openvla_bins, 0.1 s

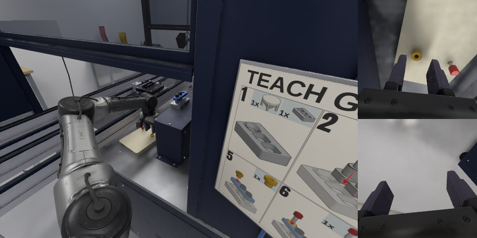R 72 744 228, 0 84 54, -9 -54 84, 94. L -154 56 881, 0 84 55, -86 -28 43, 38. Base. Head 85 33. Camera 1377, 0 -84 -54

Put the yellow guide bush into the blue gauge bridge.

128 128 128 128 128 128 255 128 130 129 128 128 128 102 128 128 128 128 128
